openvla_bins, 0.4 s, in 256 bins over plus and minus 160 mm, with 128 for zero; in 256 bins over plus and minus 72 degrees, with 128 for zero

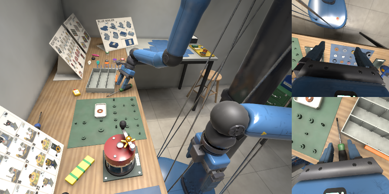R -165 -80 1053, -45 86 24, -67 -50 55, 45. L 159 221 480, -9 79 61, 21 61 -76, 94. Base. Camera 645, 9 -79 -61

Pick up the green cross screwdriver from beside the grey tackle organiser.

126 146 142 128 128 128 122 128 128 128 128 128 128 255 128 128 128
